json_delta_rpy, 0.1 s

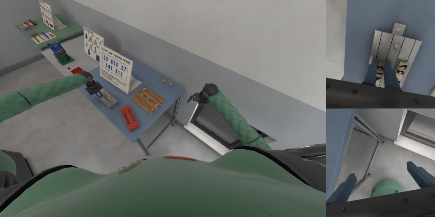R 583 -309 107, 28 8 -96, -18 -98 -13, 110. L 786 489 38, 0 0 -100, 69 -72 0, 15. Base. Camera 130 -5 799, 52 -5 -85, -10 -99 0

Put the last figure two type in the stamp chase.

{"left": {"rotation": {"roll": 0.1, "pitch": 0.1, "yaw": 0.0}, "grip": 0.27}}
